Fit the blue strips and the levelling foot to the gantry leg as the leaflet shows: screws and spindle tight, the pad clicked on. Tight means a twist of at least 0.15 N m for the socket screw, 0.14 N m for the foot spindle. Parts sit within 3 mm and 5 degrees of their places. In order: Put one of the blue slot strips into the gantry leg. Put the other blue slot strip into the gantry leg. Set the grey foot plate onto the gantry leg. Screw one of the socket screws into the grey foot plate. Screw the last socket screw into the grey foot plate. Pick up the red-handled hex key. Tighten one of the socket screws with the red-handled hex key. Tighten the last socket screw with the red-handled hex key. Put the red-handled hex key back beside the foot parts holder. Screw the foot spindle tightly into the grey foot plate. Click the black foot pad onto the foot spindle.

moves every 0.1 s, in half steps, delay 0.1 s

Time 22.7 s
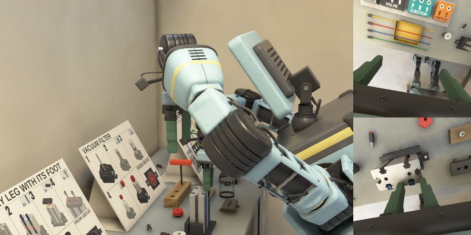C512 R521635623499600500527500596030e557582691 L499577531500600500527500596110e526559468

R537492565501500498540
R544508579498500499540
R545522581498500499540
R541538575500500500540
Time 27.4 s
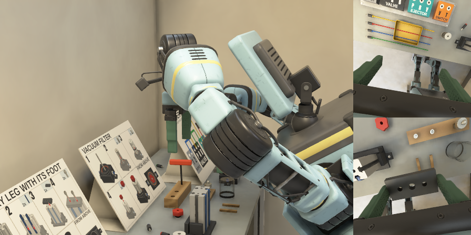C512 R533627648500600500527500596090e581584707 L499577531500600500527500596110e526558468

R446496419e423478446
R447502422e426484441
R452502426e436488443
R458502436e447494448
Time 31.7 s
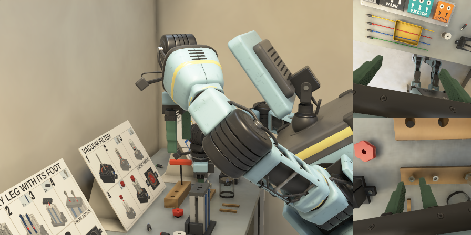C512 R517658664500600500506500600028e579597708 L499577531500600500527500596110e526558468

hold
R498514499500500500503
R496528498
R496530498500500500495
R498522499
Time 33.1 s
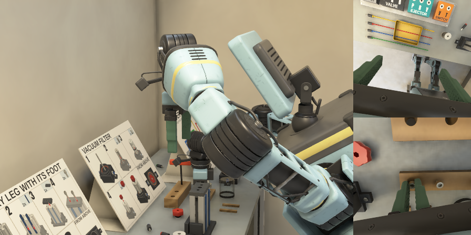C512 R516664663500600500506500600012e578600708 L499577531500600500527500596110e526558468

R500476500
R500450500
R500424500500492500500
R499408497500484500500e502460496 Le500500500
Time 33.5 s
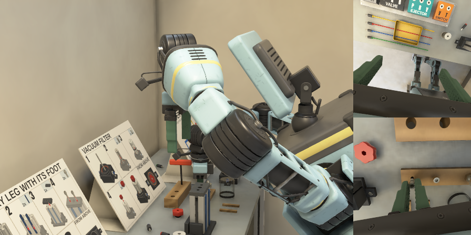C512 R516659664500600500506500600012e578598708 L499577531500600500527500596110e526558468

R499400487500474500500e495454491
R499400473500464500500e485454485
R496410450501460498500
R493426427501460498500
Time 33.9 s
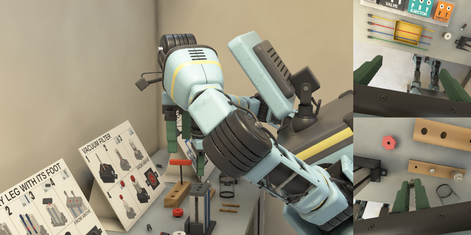C512 R516635659499600500482500598012e577589707 L500577531500600500527500596110e526559468

R492452409500460500500
R492474400500460500500
R492494396500460500500e437480446
R492504394500460500500
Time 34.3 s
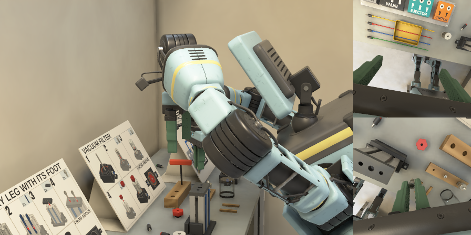C512 R515626639500600500453500588012e565583698 L499577531500600500527500596110e526559468

R493506398500458500500
R494506410498460499500
R495506432497470501500
R495504456499480502500
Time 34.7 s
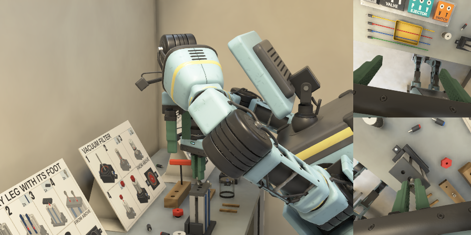C512 R513627618500600500429500570012e552581685 L499577531500600500527500596110e526559468

R498500479500490500500
R501500494
hold
hold
hold
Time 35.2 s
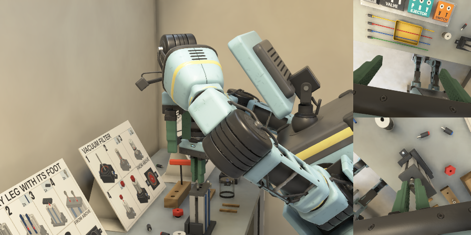C512 R513627613500600500424500565012e549581680 L499577531500600500527500596110e526559468

R499504502e503498503
R501508503e503498503
R502510501e501502503
R500512500e499506502
R500510500e499506502
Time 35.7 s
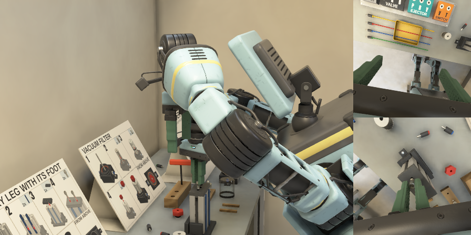C512 R513628614500600500424500565012e549581681 L500577531500600500527500596110e526558468

R500510500e499506502
R500510500e501502503
R500510500
R500510500
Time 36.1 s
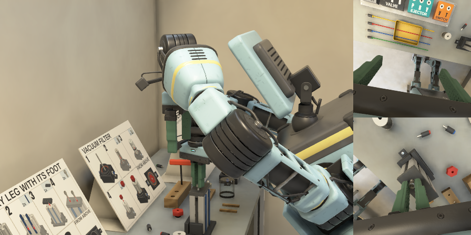C512 R513631614500600500424500565012e549582681 L499577531500600500527500596110e526558468

R500510500
R500500500
hold
hold
hold
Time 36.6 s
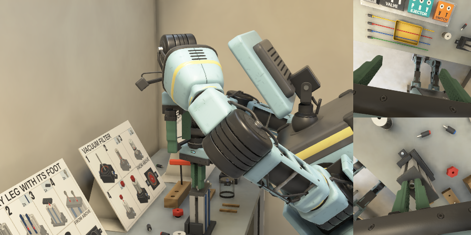C512 R513632614500600500424500565012e549583681 L499577531500600500527500596110e526558468

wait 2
R500500500500522500500
R500500500500548500500
R500500500500578500500
R500500500500602500500e505480498
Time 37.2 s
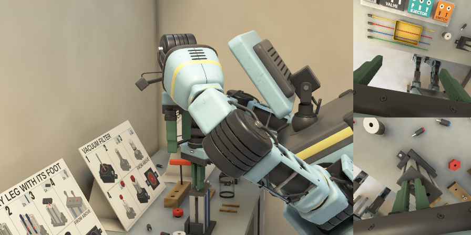C512 R513632614500600500443500582012e549582681 L499577531500600500527500596110e526558468

R499500502497610501500
R499500502497614501500e509478500
R499500502500614500500
R501502503500614500500e508476497
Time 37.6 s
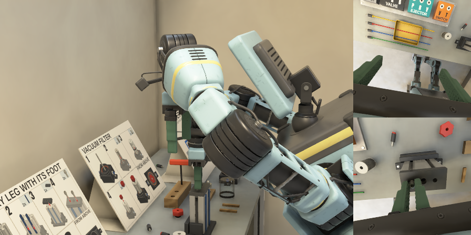C512 R513632614500600500525500597012e550578681 L500577531500600500527500596110e526558468

R501502503500614500500
R501502503500616500500
R501502503500616500500e509474495
R501502503498614499500
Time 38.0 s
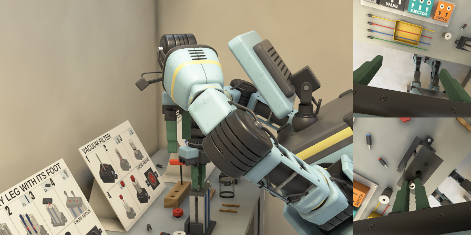C512 R513632613500600500585500552012e552573680 L500577531500600500527500596110e526558468

R501502503500614500500e510472493
R501502503500614500500
R501502503500614500500e509472489
R500502504500614500500
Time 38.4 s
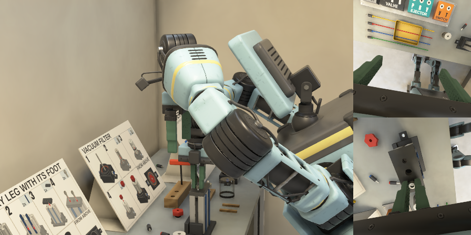C512 R513632613500600499595500468012e553567678 L500577531500600500527500596110e526558468

R500502504500614500500e512470488
R500502504500614500500
R500502504500616500500
R500502504500616500500e513464480
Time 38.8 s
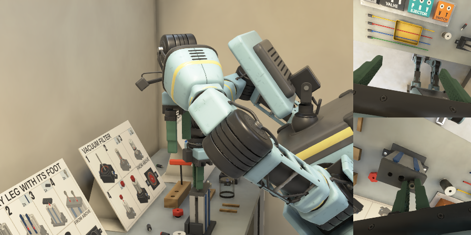C512 R513632613500600499526499403012e556561675 L500577531500600500527500596110e526558468

R500502504500614500500
R500502504500614500500
R500502504500614500500e514464473
R500502504501614498500
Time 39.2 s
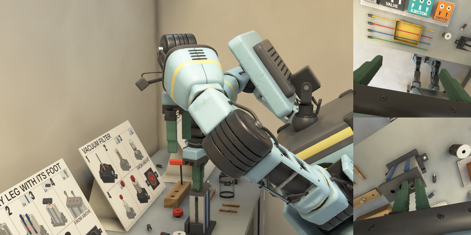C512 R513632613499600499442499419012e559554671 L500577531500600500527500596110e526558468

R500502504501616498500
R500502504500610500500e512476477
R500502504502588501500e504494495
R500502504502560501514e496510509
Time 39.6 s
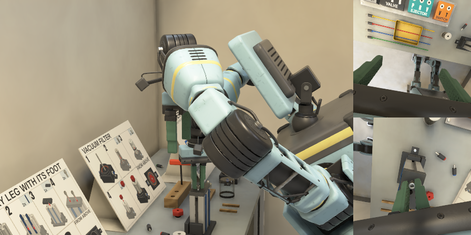C512 R513632613500600499401500489012e562547665 L500577531500600500527500596110e526558468

R500500504500532500509
R501500503
hold
R501500498500496500500
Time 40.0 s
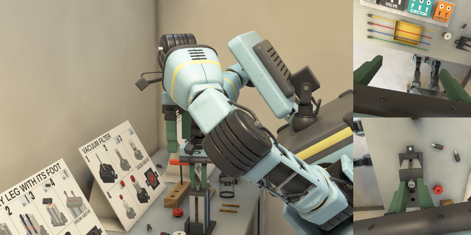C512 R513632614500600500401500510021e561548666 L499577531500600500527500596110e526558468

R501500498500478500500e487524520
R501502498501452498500e476552540
R500502500501422498500e465586554
R498500499500398500500e467588549
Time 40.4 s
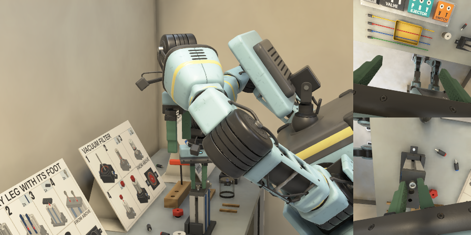C512 R513632613500600500401500483021e559554671 L500577531500600500527500596110e526558468

R497500501500388500500
R500500500502386501500
R501500498502386501500
R501502498500384500500
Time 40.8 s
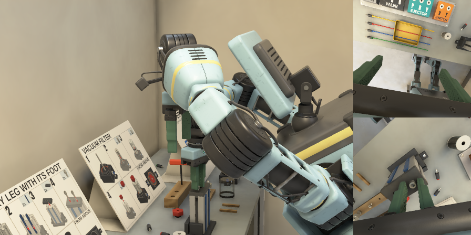C512 R513632614500600500438500421021e553568678 L499577531500600500527500596110e526558468

R500502500500384500500
R500500500500386500500e494518504
R500500500502386501500
R501500498502384501500
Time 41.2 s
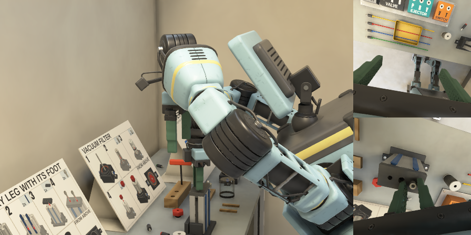C512 R513632614500600500532500405021e552574680 L499577531500600500527500596110e526558468

R500500500501384498500
R500500500501386498500e493520501
R500500500500390500500
R500500500502394501500e499506502
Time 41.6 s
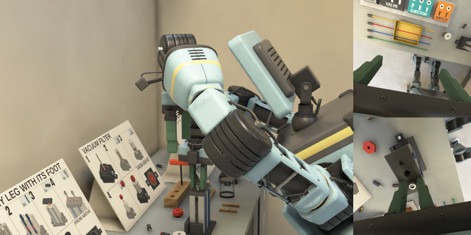C512 R513632614500600500593500464021e550579681 L499577531500600500527500596110e526558468

R500500500502392501500
R501500498500388500500e497510501
R500502500501386498500
R500500500500386500500
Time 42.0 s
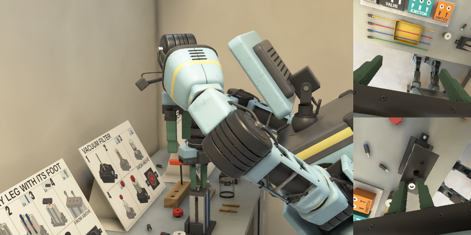C512 R513632614500600500589500546021e549581681 L499577531500600500527500596110e526559468

R500500500500384500500
R500500500502384501500e496514500
R500500500502386501500
R500500500502386501500
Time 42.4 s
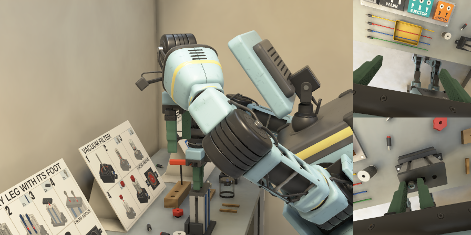C512 R513632614500600500521500598021e548585681 L500577531500600500527500596110e526558468

R500502500503384499500
R500500500503386499500e496510498
R500500500500408500500
R500500500500434500479
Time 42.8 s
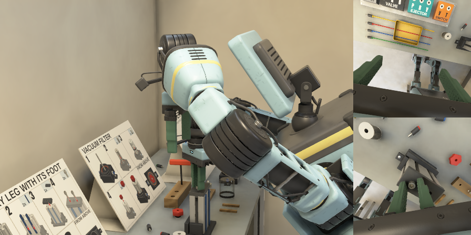C512 R513632614500600500440500580021e547589681 L499577531500600500527500596110e526558468

R500500500500464500500
R501500498500486500500
hold
hold
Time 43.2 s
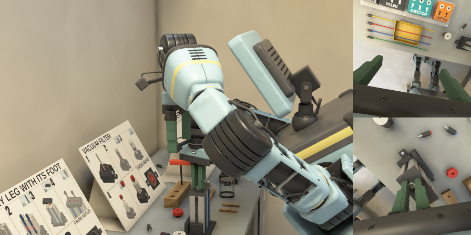C512 R513632614500600500423500563012e547590681 L499577531500600500527500596110e526558468

hold
R500500500500524500500
R500500500500550500500
R500500500500578500500e503486499
R500500500500602500500
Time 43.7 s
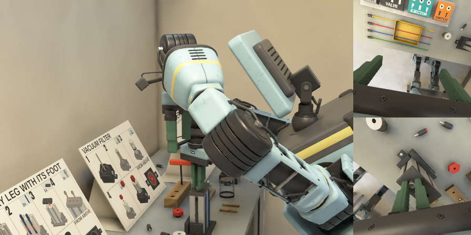C512 R513632614500600500436500576012e547590681 L499577531500600500527500596110e526558468

R500500500498612499500
R500500500497614501500e504482500
R500500500499616502500
R499500502500614500500
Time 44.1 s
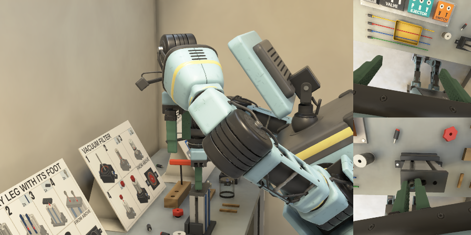C512 R513632614500600500512500599012e548586681 L500577531500600500527500596110e526558468

R499500502498614499500e506482501
R499500502497616501500
R499500502499616502500
R499500502500614500500e507476499
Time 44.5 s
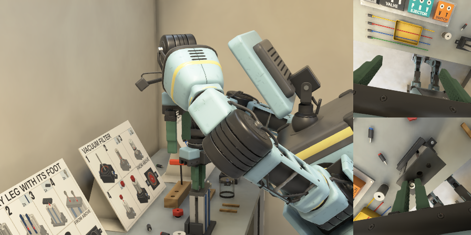C512 R513632613500600500584500554012e549583681 L499577531500600500527500596110e526558468

R501500503500614500500
R501500503500616500500
R501500503500614500500e507480499
R501500503500614500500
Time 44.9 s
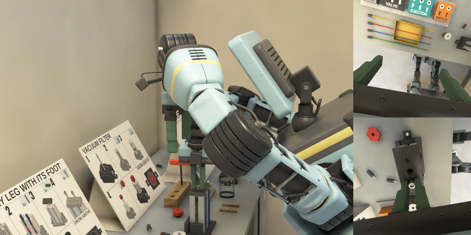C512 R513632613500600500598500480012e550578680 L499577531500600500527500596110e526558468

R501500503500616500500e510474498
R503500503500614500500
R503500503500614500500
R503500503500614500500e510472493
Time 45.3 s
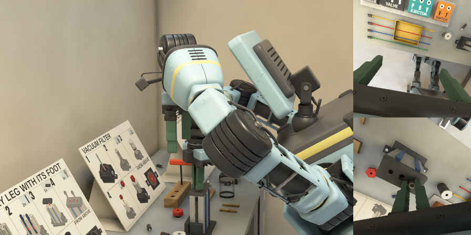C512 R513632613500600500537500407012e552573680 L499577531500600500527500596110e526558468

R503500503498614499500
R503500503498614499500
R503500503500616500500e509470489
R501500503500616500500
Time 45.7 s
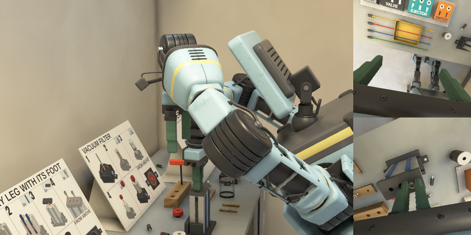C512 R513632613500600499452499412012e553568678 L499577531500600500527500596110e526558468

R501500503500614500500e511468485
R501500503500610500500
R501500503500588500500e503492497
R501500503500560500515
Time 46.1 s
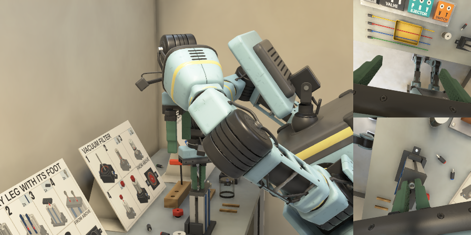C512 R513632614500600500402500479012e556561675 L499577531500600500527500596110e526558468

R501500503500532500509
hold
hold
R499500497500496500500
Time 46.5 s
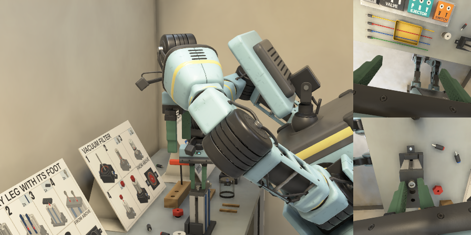C512 R513632614500600500400500509021e556561675 L500577531500600500527500596110e526558468

R500500500500476500500
R500500500500452500500
R500500500500424500500
R500500500500398500500
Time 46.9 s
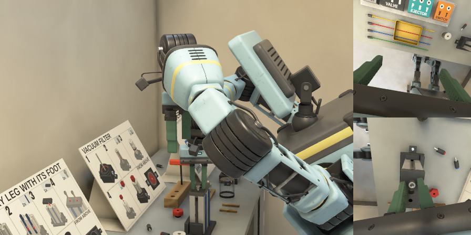C512 R513632614500600500400500496021e555562676 L499577531500600500527500596110e526558468

R500500500501388498500
R501500498501386498500
R501500498500386500500
R500502500502384501500e494522508
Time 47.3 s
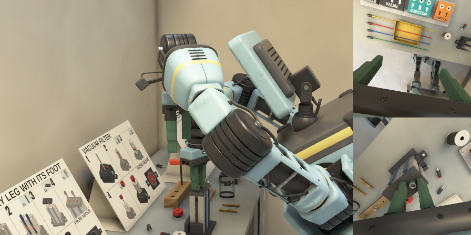C512 R513632614500600500440500420021e553569679 L499577531500600500527500596110e526558468

R500502500502384501500
R499500497500386500500
R500500500500386500500
R500500500500386500500e496518505
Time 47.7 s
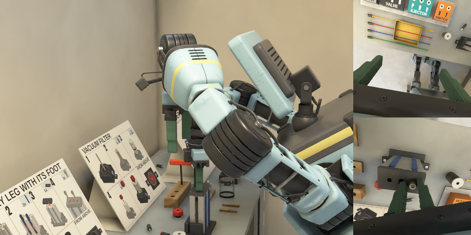C512 R513632614500600500524500403021e551575680 L500577531500600500527500596110e526558468

R500500500502386501500
R500500500502384501500
R500500500501384498500
R500500500501386498500e496514500
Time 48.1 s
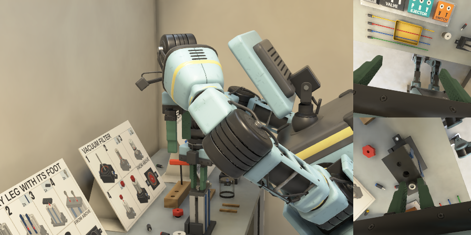C512 R513632614499600500590501456021e550580681 L500577531500600500527500596110e526558468

R500500500500386500500
R500500500502384501500
R500500500502384501500
R501500498500386500500e497512501
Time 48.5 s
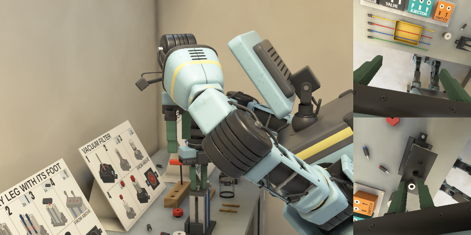C512 R513632614500600500591500542021e549584681 L500577531500600500527500596110e526558468

R500500500500386500500
R500500500502384501500
R500502500502384501500
R500500500503384499500
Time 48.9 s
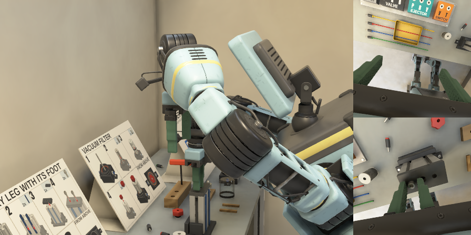C512 R513632614499600500526501597021e548588681 L500577531500600500527500596110e526558468

R500500500503386499500e496510498
R501500498500390500500
R501500498500412500500
R500500500502440501479
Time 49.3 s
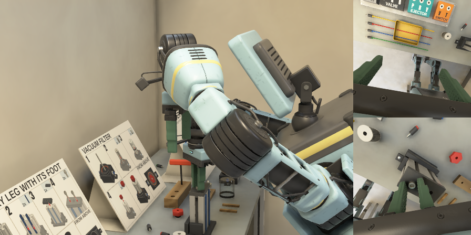C512 R513632614500600499443500582021e547591681 L499577531500600500527500596110e526558468

R500500500502468501500
R500500500500490500500
hold
hold
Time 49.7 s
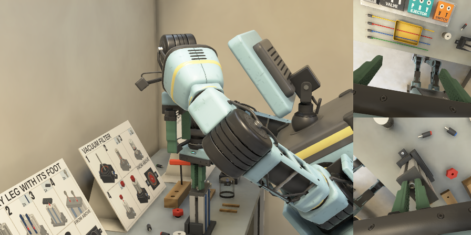C512 R513632614500600500422500562012e547592681 L499577531500600500527500596110e526558468

hold
R500500500500522500500
R500500500500548500500
R500500500498578499500e504484500
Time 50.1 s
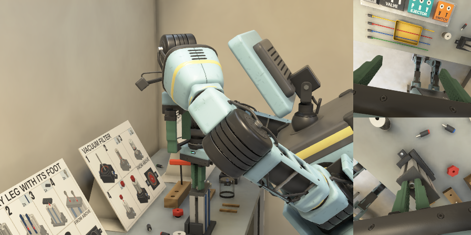C512 R513632614500600500430500571012e547592681 L499577531500600500527500596110e526558468

R500500500498602499500
R500500500498612499500
R500500500498614499500
R500500500498616499500e505484502
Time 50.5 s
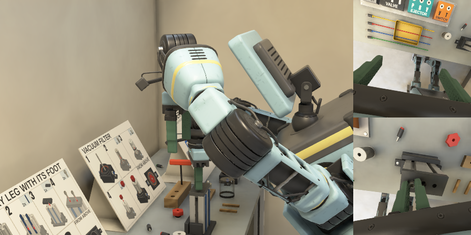C512 R513632614500600500499500600012e547589681 L499577531500600500527500596110e526558468

R500500500499616502500
R499500502499614502500e506478501
R499500502498614499500
R499502502498616499500
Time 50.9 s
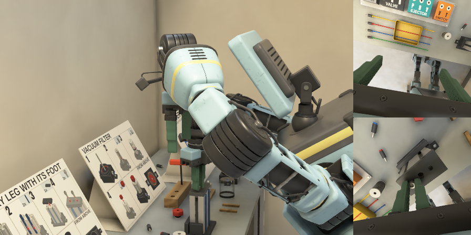C512 R513632614500600500569500572012e548585681 L500577531500600500527500596110e526558468

R499502502499616502500
R501502503500614500500e508478501
R501502503500614500500
R501502503500616500500
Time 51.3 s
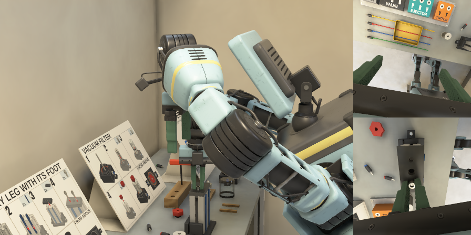C512 R513632613500600499600500493012e549582681 L499577531500600500527500596110e526558468

R501502503500616500500e507478499
R501502503500614500500
R501502503500614500500
R501502503500614500500e508476497
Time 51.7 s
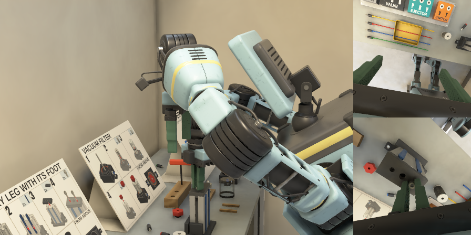C512 R513632613500600500548500412012e550577680 L499577531500600500527500596110e526558468

R501502503498616499500
R501502503498616499500
R501502503500614500500e510472493
R501502503500614500500
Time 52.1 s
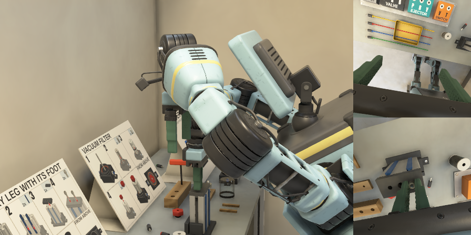C512 R513633614500600499463499407012e552572680 L499577531500600500527500596110e526558468

R501502503500614500500
R501502503500614500500e509474491
R501502503500610500500
R501502503500588500500
